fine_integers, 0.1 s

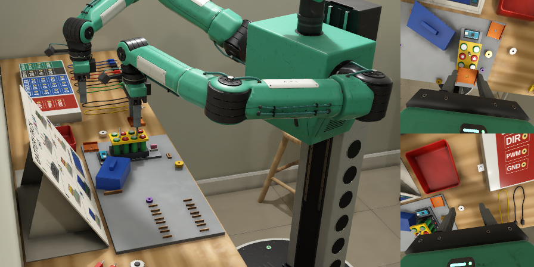R 548 -466 985, 0 0 -100, -38 -92 0, 58. L 494 -237 982, 0 -1 -100, -31 -95 1, 47. Camera 1294 1138 1767, -54 -71 -46, -81 59 3
54790,-46601,98521,-30770,6142,-8,5792,49406,-23684,98169,30955,-4915,-3,4734

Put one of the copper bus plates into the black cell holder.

54799,-46606,98516,-30769,6145,-9,5792,49411,-23729,97492,30955,-4888,-8,4382
